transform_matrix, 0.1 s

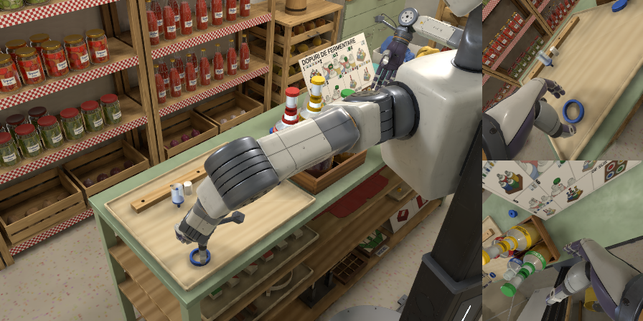R 576 -223 269, -58 75 -33, 37 -13 -92, 96, tips 15 -12 123, 21 106 124, 4 106 125, -13 107 122, -28 104 102. L 239 561 53, 0 0 -100, -100 5 0, 70, tips 15 -4 124, 23 -89 125, 6 -89 125, -10 -40 66, -21 -39 59. Base. Camera -549 753 963, 74 -30 -61, -37 -93 0
right matrix: 0.732 0.365 -0.575 0.576 0.652 -0.132 0.746 -0.223 0.197 -0.921 -0.335 0.269; gripper: 0.096; thumb: 0.015 -0.012 0.123; index: 0.021 0.106 0.124; middle: 0.004 0.106 0.125; ring: -0.013 0.107 0.122; little: -0.028 0.104 0.102
left matrix: -0.050 -0.999 0.003 0.239 -0.999 0.050 0.000 0.561 0.000 -0.003 -1.000 0.053; gripper: 0.070; thumb: 0.015 -0.004 0.124; index: 0.023 -0.089 0.125; middle: 0.006 -0.089 0.125; ring: -0.010 -0.040 0.066; little: -0.021 -0.039 0.059
base: 0.000 0.000 0.000

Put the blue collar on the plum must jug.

right matrix: 0.732 0.365 -0.575 0.576 0.653 -0.133 0.746 -0.223 0.196 -0.922 -0.335 0.269
left matrix: -0.050 -0.999 0.002 0.239 -0.999 0.050 0.001 0.561 -0.002 -0.002 -1.000 0.052; gripper: 0.071
